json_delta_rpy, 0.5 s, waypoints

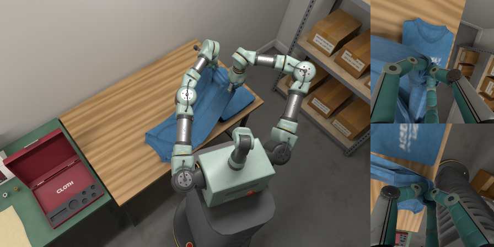R 471 -204 1128, 0 0 -100, -100 -9 0, 14, tips 0 -18 144, -8 -5 141, -16 8 143. L 662 -139 1128, 35 -20 -92, 83 -39 40, 12, tips 0 -5 143, 15 -10 143, -15 -11 144. Base. Camera -367 371 2445, 47 -17 -87, -31 -95 2

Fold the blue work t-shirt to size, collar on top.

{"right": {"position": {"x": 0.3, "y": -0.3, "z": 1.7}, "grip": 0.13, "thumb": {"thumb_x": 0.0, "thumb_y": 20.5, "thumb_z": -11.2}, "index": {"index_x": -22.3, "index_y": -12.7, "index_z": -24.1}, "middle": {"middle_x": 27.8, "middle_y": -14.2, "middle_z": -19.1}}, "left": {"position": {"x": 0.4, "y": 0.0, "z": 1.8}, "rotation": {"roll": -0.2, "pitch": -0.2, "yaw": 0.0}, "grip": 0.14, "thumb": {"thumb_x": 0.0, "thumb_y": -20.8, "thumb_z": -16.6}, "index": {"index_x": -25.9, "index_y": 15.9, "index_z": -18.3}, "middle": {"middle_x": 27.3, "middle_y": 18.4, "middle_z": -20.7}}, "base": {"forward": -0.2, "left": 0.0, "turn_left": 0.0}}
